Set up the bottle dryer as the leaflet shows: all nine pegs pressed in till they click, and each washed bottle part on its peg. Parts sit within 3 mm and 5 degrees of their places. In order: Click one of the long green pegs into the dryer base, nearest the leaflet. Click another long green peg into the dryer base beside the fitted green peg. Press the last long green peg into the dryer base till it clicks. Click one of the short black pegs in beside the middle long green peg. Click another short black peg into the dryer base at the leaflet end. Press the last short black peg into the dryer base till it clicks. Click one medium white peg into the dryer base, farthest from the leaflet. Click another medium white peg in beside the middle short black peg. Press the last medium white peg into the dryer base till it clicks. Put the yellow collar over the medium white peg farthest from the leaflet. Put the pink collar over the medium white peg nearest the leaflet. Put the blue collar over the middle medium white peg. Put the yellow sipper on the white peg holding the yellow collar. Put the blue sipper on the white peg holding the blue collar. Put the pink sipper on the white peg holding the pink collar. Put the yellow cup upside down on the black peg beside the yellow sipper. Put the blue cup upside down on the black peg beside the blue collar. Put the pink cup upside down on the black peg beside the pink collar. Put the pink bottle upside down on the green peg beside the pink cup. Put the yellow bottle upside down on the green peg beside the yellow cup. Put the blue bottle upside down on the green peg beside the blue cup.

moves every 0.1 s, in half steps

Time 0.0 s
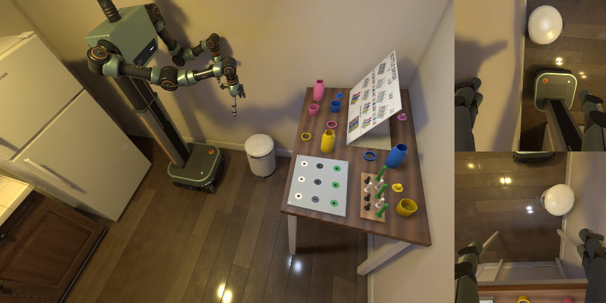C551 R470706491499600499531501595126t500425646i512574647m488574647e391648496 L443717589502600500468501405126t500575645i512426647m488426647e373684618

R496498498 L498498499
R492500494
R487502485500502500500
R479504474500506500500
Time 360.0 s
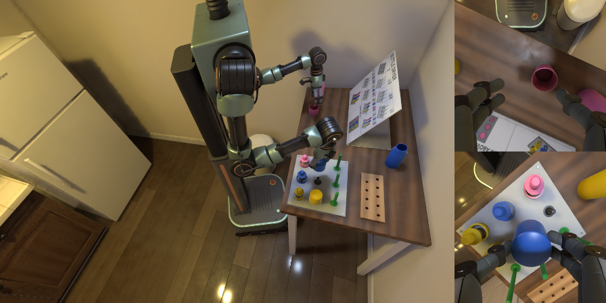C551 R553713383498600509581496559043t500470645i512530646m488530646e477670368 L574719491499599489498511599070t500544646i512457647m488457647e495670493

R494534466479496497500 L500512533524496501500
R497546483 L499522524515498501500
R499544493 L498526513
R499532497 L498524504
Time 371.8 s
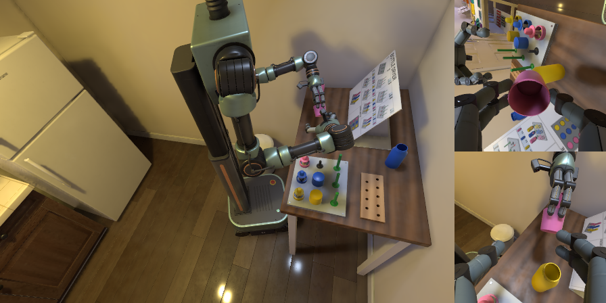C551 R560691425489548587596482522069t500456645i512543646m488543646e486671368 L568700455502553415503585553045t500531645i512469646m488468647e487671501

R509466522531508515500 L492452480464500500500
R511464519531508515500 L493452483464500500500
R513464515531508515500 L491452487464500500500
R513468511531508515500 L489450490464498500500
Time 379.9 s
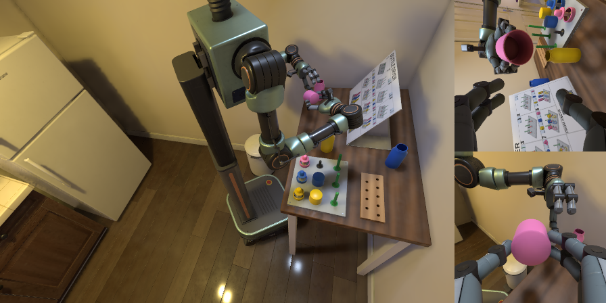C551 R561683452463528588591492541043t500470645i512530647m488530646e507671373 L567689478529528408495596527070t500544645i512457646m488457647e475670505

R484530474470494479500 L527536522535502510500m500499500
R486530469470494479500 L525534526535502510500
R490530466470492479500 L525534530535502510500
R491530463468492478500 L525532535535500510500
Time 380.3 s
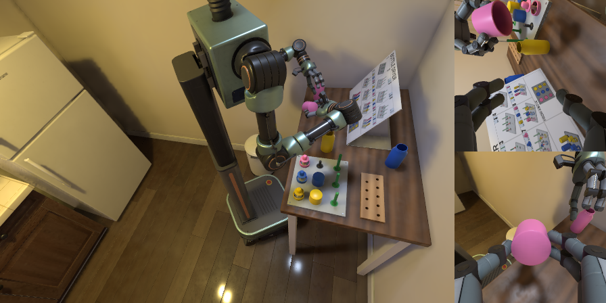C551 R558691446465553577587488548043t500470645i512530647m488530646e504671372 L573698484524552418489585551070t500544645i512457646m488456647e483669505

R492530461469494481500 L525526536535500510500t500501500i500499500
R496528458468496483500 L522522537535500510500
R498526454468496483500 L521520539535500510500
R498526453468494483500 L520516541534500512500
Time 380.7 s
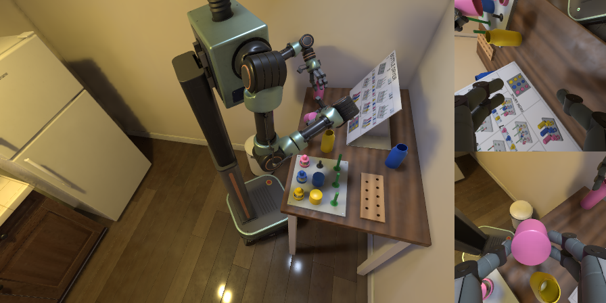C551 R558699435472576559583488555043t500470645i512530647m488530646e501671372 L579705494518575437482566573071t500545645i512456646m488456647e492667505

R500526449467494482500 L518512544534498512500
R503524444467496482500 L517508548535498510500
R503524439466498483500 L517504548535498510500
R502524436466498483500 L516498550534496512500
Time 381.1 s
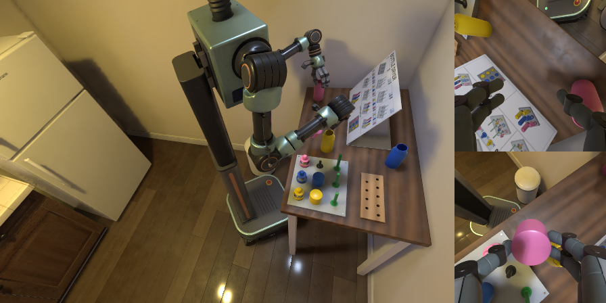C551 R559706423482591537580492559043t500470645i512530647m488530646e497671372 L583707505512590458476544587072t500545645i512456646m488456647e500664504

R501522438468498484500 L513496551534496512500t500501500i500499500m500499500
R502518436467500486500 L515490552532496511500
R503514435465500485500 L515486552532496511500
R503514439465500485500 L513484551534496512500
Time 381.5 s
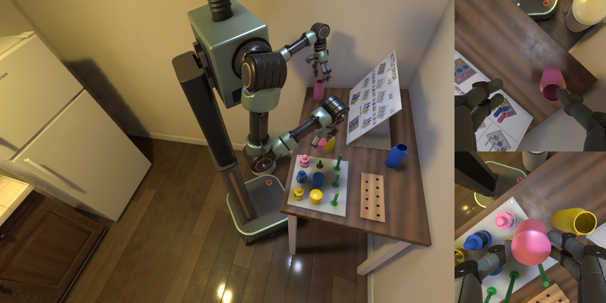C551 R560710408492599513579498561043t500470645i512530647m488530646e492670371 L586705518504598481470519594073t500546645i512456646m488456647e508660503

R503520448469502487500 L510486547532496511500
R502536463479502492500 L509496537525496508500
R502548479 L505510527518498504500
R499546488 L502522514510498503500
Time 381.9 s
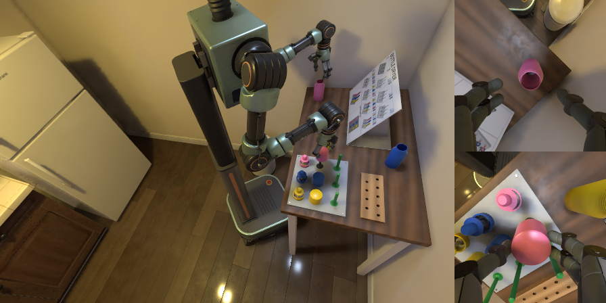C551 R561719401496600501580502560043t500470645i512530647m488530646e488669372 L588706526499600498468501595073t500546645i512456646m488456647e513657502

R497532496 L501522503
R496516500 L498514499
hold
R497498501
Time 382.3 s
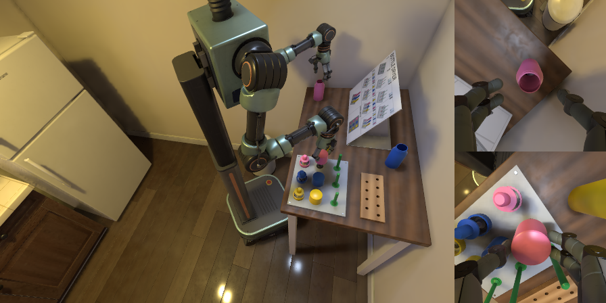C551 R561722401496600501580502560043t500470645i512530647m488530646e487669372 L588709526499600499467501594073t500546645i512456646m488456647e513657502

hold
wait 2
L500496500
hold
hold
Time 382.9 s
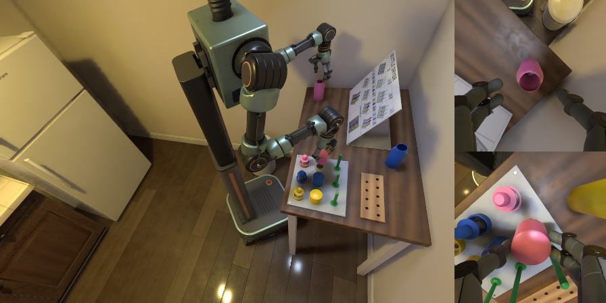C551 R561722401497600501580502560043t500470645i512530647m488530646e487669372 L589709526499600499467501594073t500546645i512456646m488456647e513656502

L498498499
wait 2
R498500499
R497506501
R496508500
R496508500
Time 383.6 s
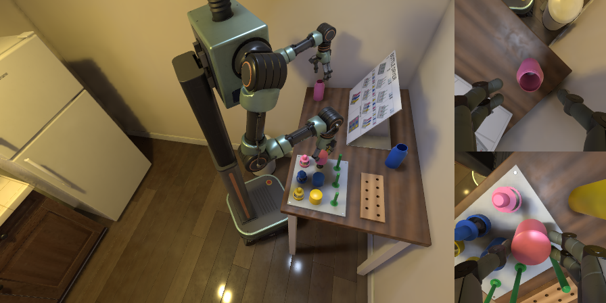C551 R561723401496600501580502560043t500470645i512530647m488530646e487669372 L589709526499600499467501594073t500546645i512456646m488456647e513656502

R498508499
R498510499
R498510499
R498510499
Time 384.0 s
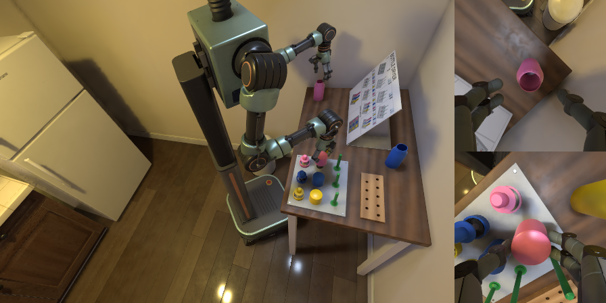C551 R560726401496600501580502560043t500470645i512530647m488530646e487669372 L589709526499600499467501594073t500546645i512456646m488456647e513656502

R498508499
R496508498
R496510498
R497510501
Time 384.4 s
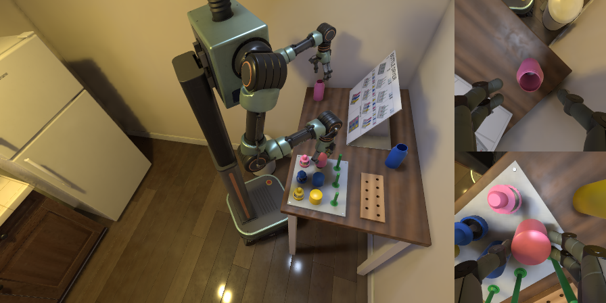C551 R560728401496600501580502560043t500470645i512530647m488530646e487669372 L589709526499600499467501594073t500546645i512456646m488456647e513656502

R497510501
R498510499
R498510499
R498508499
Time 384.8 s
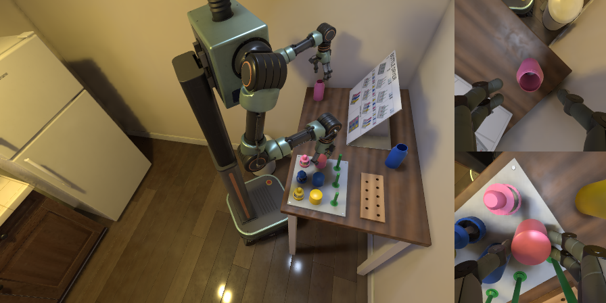C551 R560730401496600501580502560043t500470645i512530647m488530646e487669372 L589709526499600499467501594073t500546645i512456646m488456647e513656502

R498508499
R498508499
R497508501
R497508501
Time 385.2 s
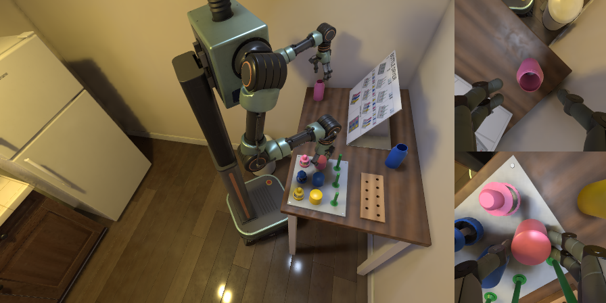C551 R560733401496600501580502560043t500470645i512530647m488530646e487669372 L589709526499600499467501594073t500546645i512456646m488456647e513656502

R498506499
hold
hold
hold
R497500501
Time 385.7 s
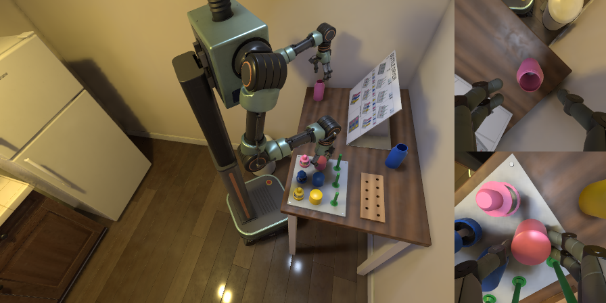C551 R560734401497600501580502560043t500470645i512530647m488530646e487669372 L589709526499600499467501594073t500546645i512456646m488456647e513656502

R497502501
R499502502
R499502502
R497502501
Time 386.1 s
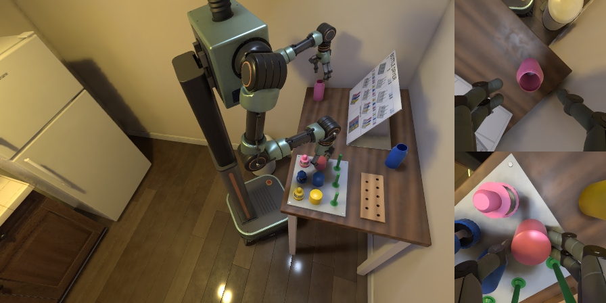C551 R560735401496600501580502560043t500470645i512530647m488530646e487669373 L589709526499600499467501594073t500546645i512456646m488456647e513656502

R498502499
R496502498
hold
R498502499
hold
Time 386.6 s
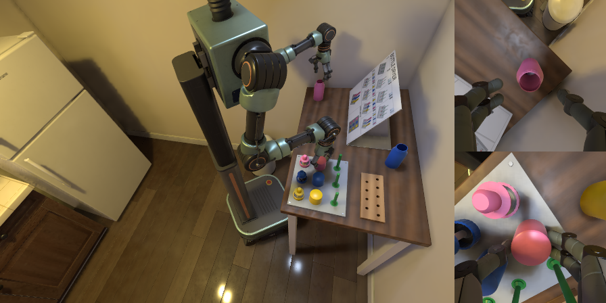C551 R560735401496600501580502560043t500470645i512530647m488530646e487669373 L589709526499600499467501594073t500546645i512456646m488456647e513656502

R498498499
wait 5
Rt500510498i500491498m500493499
Rt500503499i500497499m500497499
Rt500499500i500501500m500501500
Rt500498500i500502500m500502500
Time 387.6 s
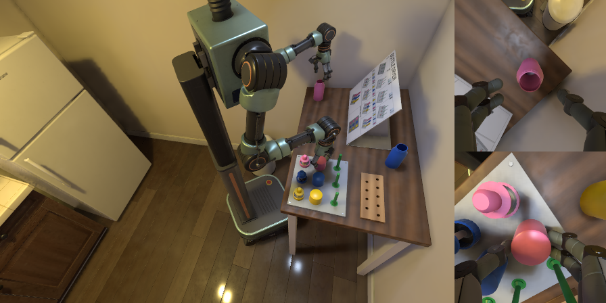C551 R560735401496600501580502560046t500468645i512532647m488531646e487669373 L589709526499600499467501594073t500546645i512456646m488456647e513656502

Rt500497500i500503500m500503500
Rt500496500i500504500m500504500
Rt500488500i500511500m500512500
Rt500490500m500510500
Ri500507500
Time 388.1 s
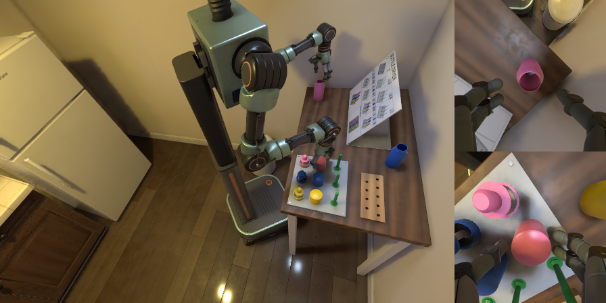C551 R560735401496600501580502560065t500459646i512541647m488540647e487669373 L589709526499600499467501594073t500546645i512456646m488456647e513656502

hold
hold
hold
R498494499 L498504499
R498488499t500499500 L496510500
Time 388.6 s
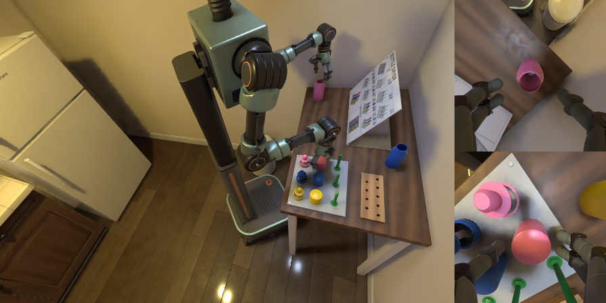C551 R560735401497600501580502560069t500456645i512543647m488543646e487669372 L589710526499600499467501594073t500546645i512456646m488456647e513656502

R498484499 L496514500500502500500
R498480499t500499500m500501500 L494520499
R499476502 L494526499
R499472502t500499500i500501500 L494532499
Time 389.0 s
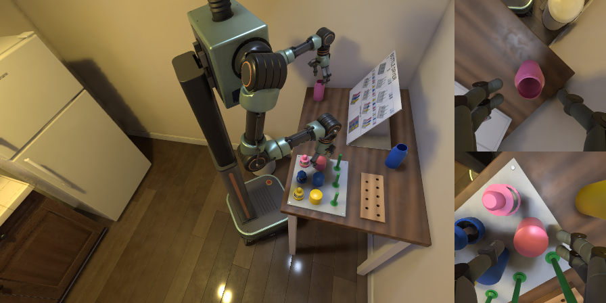C551 R560730401496600501580502560070t500456645i512543647m488543646e487669372 L588715526499600499468501595073t500546645i512456646m488456647e512657502

R499468502m500501500 L496534500
R497468501t500499500 L496534500
R498470499i500501500m500501500 L498534499
R498470499 L498532499
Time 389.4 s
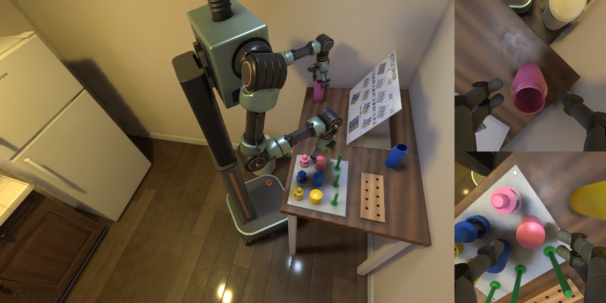C551 R560724401497600501580502560072t500455645i512544647m488544646e487669372 L588722526498600498468501595073t500546645i512456646m488456647e512657503

R498472499 L498528499
R500476500t500499500i500501500m500501500 L498524499
R498482499 L498518499
R498488499 L498512499
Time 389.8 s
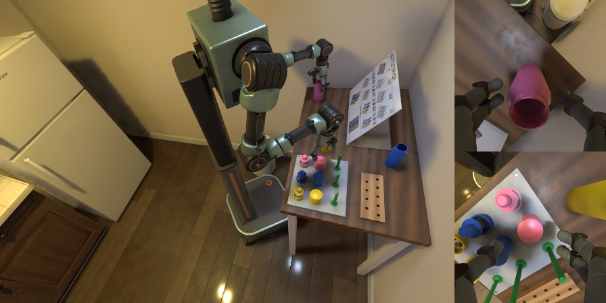C551 R560719401497600501580502560073t500454645i512544647m488544646e487669372 L588728526498600499468501595073t500546645i512456646m488456647e513657503

R498494499 L498506499
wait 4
L497498501
hold
L497498501
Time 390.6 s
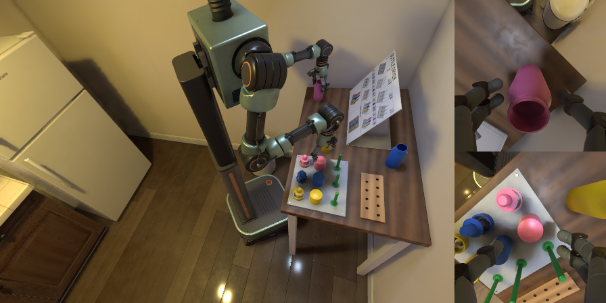C551 R560719401496600501580502560073t500454645i512544647m488544646e487669372 L588729526499600499468501595073t500546645i512456646m488456647e513657503

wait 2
Lt500496500i500504500m500504500
Lt500495500i500505500m500505500
Lt500495500i500505500
Lt500495500i500505500m500505500
Lt500495500i500505500m500505500
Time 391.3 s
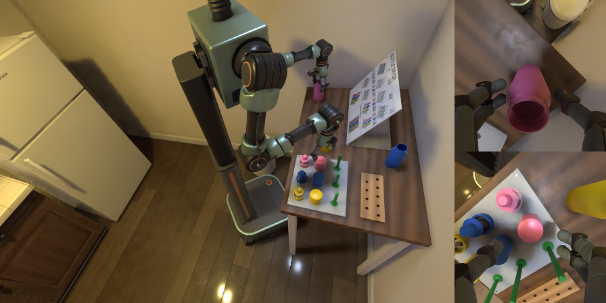C551 R560719401496600501580502560073t500454645i512544647m488544646e487669372 L588729526499600499468501595063t500540645i512461646m488461647e513657503

Lt500495500i500505500m500505500
Lt500495500i500505500m500505500
Lt500495500i500505500m500505500
Lt500495500i500505500m500505500
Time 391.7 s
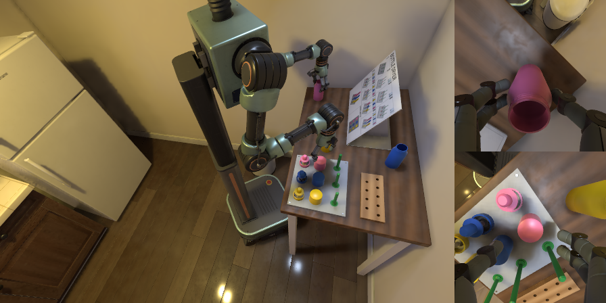C551 R560719401496600501580502560073t500454645i512544647m488544646e487669372 L588729526499600499468501595051t500535646i512467646m488466647e513657503

Lt500501500i500505500m500500499
Lt500497500i500502500m500503500
Lt500490498i500506499m500507499
Lt500483496i500510498m500512498
Lt500482495i500512497m500513497
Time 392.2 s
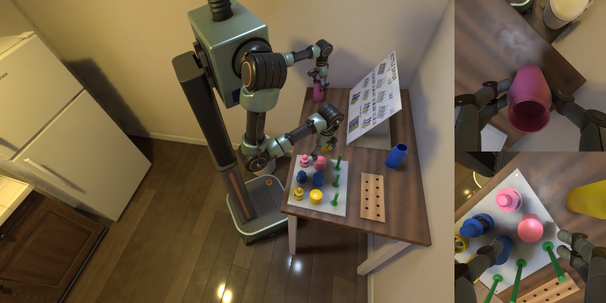C551 R560719401496600501580502560073t500454645i512544647m488544646e487669372 L588729526499600499468501595048t500533645i512468647m488467647e513657503

Lt500482495i500513497m500515497
Lt500483496
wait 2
R496486498 L497484501
R496474500 L496470498
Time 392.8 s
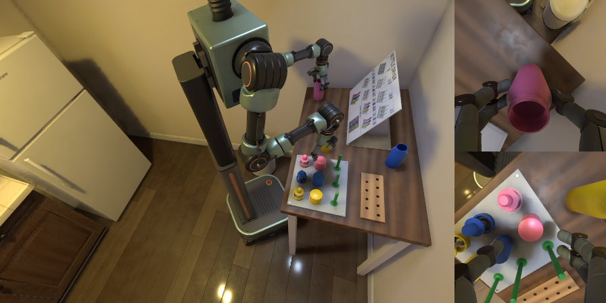C551 R560717401497600501580502560073t500454645i512544647m488544646e487669372 L588727526499600499468501595048t500533645i512468646m488467647e512657503

R496470509504500502500 L497456496
R496470518509498504500 L498446490498502499500
R496478531519496507500 L495454478488502497500
R497484543528496511500 L491466463479500492500
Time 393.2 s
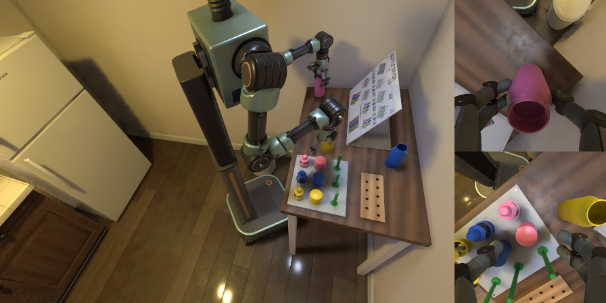C551 R560712405494599508579500561073t500454645i512545647m488544646e490669372 L588718523500600495469505595048t500533645i512468646m488467647e511658502

R496488549531496515500 L487482454471500491500
R493490550532496516500 L484492446467500491500
R493486550532498516500 L484494446466500488500
R493484550532500516500 L485492444466500488500
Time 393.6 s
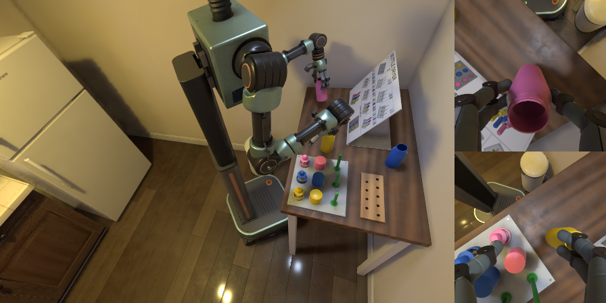C551 R559709417482594531578494563073t500454645i512545647m488544646e496670368 L585715512508596473470528591048t500533645i512468646m488467647e504662502

R495480547532500516500 L482488445466500488500
R495478542532500516500 L482486445466500488500
R495476538530502517500 L483482447466500488500
R497474534530504517500 L482476449466500488500
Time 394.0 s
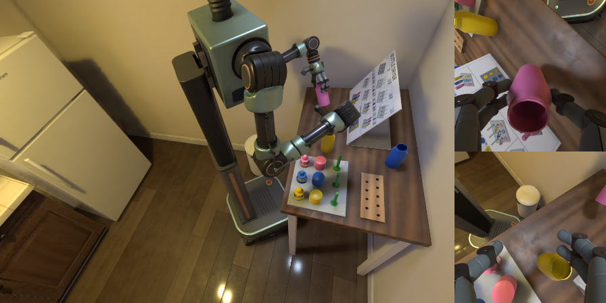C551 R558704428471579553580489560073t500454645i512545647m488544646e501670365 L582712497517583447474555579048t500533645i512468646m488467647e497665502

R498472532529504518500 L481472451466500488500
R500470531529504518500 L481470453466500488500
R503470526529504518500 L480466455468500489500
R505468522529506518500 L477464456466500488500
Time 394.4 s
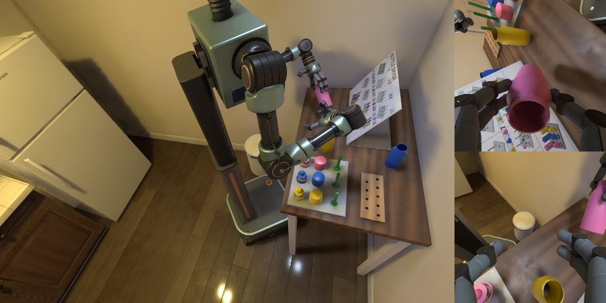C551 R558697434463561570583488555073t500454645i512545647m488544646e506669362 L578705486524566429480575563048t500533645i512468646m488467647e489668502

R507466521529508518500 L475462459466500488500
R511464519529508518500 L473460465466500488500
R513462515529508518500 L473458469466500488500
R514462511526508519500 L474456472466500488500
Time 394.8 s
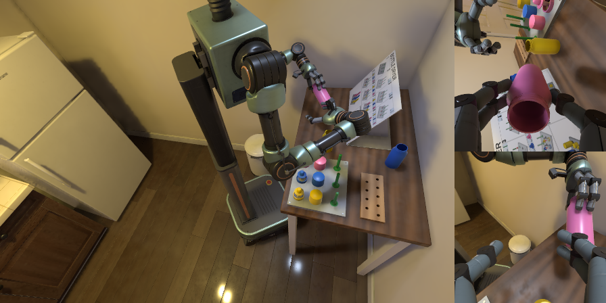C551 R562688438460539583588490547073t500454645i512545647m488544646e510668359 L573695478529543415487590541048t500533645i512468646m488467647e481670502

R518464509526508519500 L470452474466500488500
R522466506526508519500 L468452478466500488500
R524466501526510519500 L466452479466500488500
R527466495526510519500 L466452483468500489500
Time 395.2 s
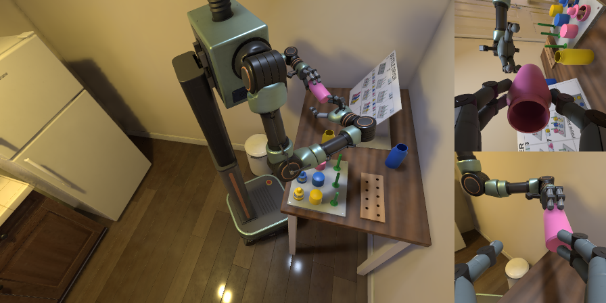C551 R567680439462517591592495540073t500454645i512545647m488544646e514668358 L566684473532518407495598518048t500533645i512468646m488467647e473671502

R525470494523508518500 L469456487471500491500
R521476497517508515500 L473464491475502492500
R516482499514506511500 L478474494481502493500
R509486500510504507500 L483482494487500494500
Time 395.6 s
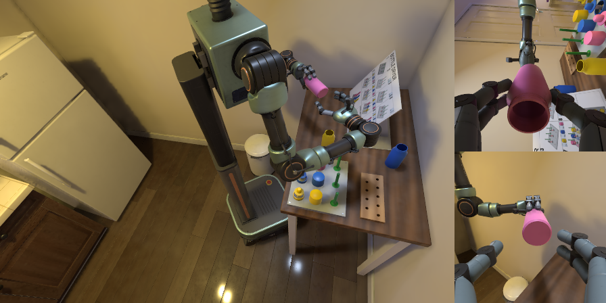C551 R572675438465501594594500535073t500454645i512545647m488544646e516667357 L562677471532501405501600502048t500533645i512468646m488467647e467671502

R504492500505502503500 L489490495
hold
hold
hold
R495500506
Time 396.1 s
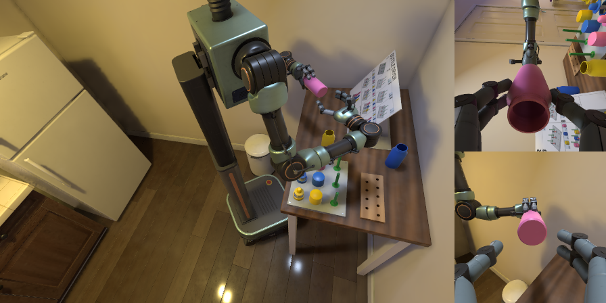C551 R573675438466499594594500534073t500454645i512545647m488544646e517667357 L561676471532499405502600500048t500533645i512468646m488467647e466671501

R493500514
R490500520502500501500 L497498501
R490500526
R487500531
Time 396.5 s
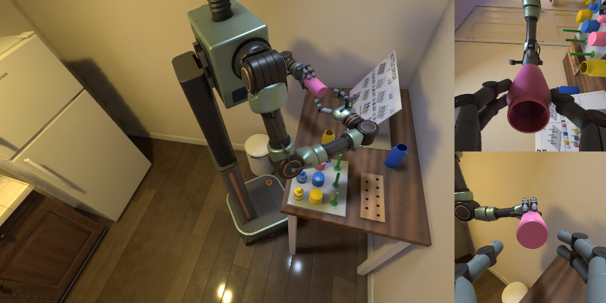C551 R572675442466498594594500534073t500454645i512545647m488544646e515669361 L561676471532499405502600500048t500533645i512468646m488467647e466671501

R486498538
R486498538
R486498538
R484498537
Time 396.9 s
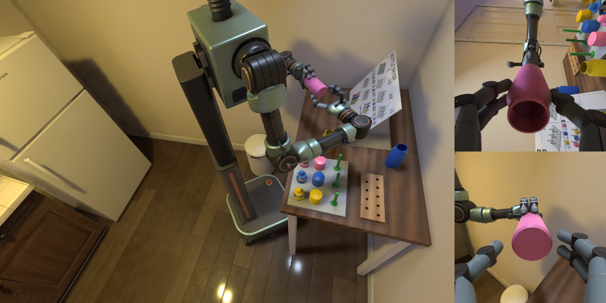C551 R569675450466498594594500534073t500454645i512545647m488544646e513670369 L561676471532499405502600500048t500533645i512468646m488467647e466671501

R484498537
R486498533
R487498527
R490498520
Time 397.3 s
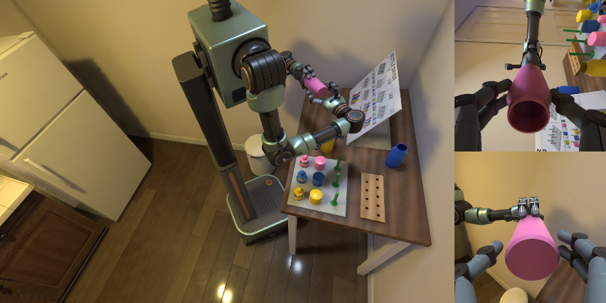C551 R566675458466498594594500534073t500454645i512545647m488544646e510671376 L561676471532499405502600500048t500533645i512468646m488467647e466671501

R493498514
hold
R497498501
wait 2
Rt500505500i500495500m500495500
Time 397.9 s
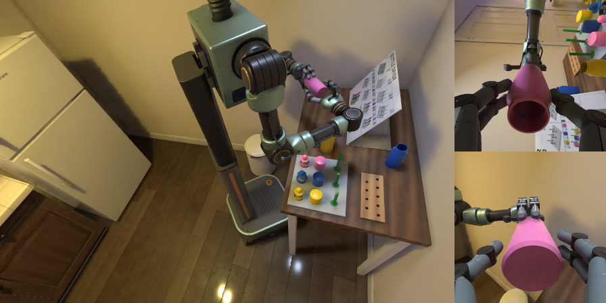C551 R566675460466498594594500534073t500454645i512545647m488544646e510671378 L561676471532499405502600500048t500533645i512468646m488467647e466671501

hold
Rt500505500m500495500
Rt500505500i500495500m500495500
Rt500505500i500495500m500495500
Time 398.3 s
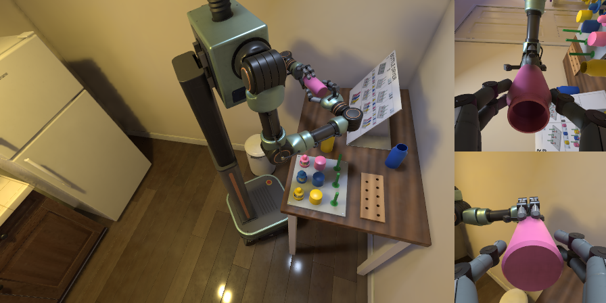C551 R566675460466498594594500534063t500460645i512540647m488539646e510671378 L561676471532499405502600500048t500533645i512468646m488467647e466671501

Rt500505500i500495500m500495500
Rt500505500i500495500m500495500
Rt500505500i500495500m500495500
Rt500505500i500494500m500495500
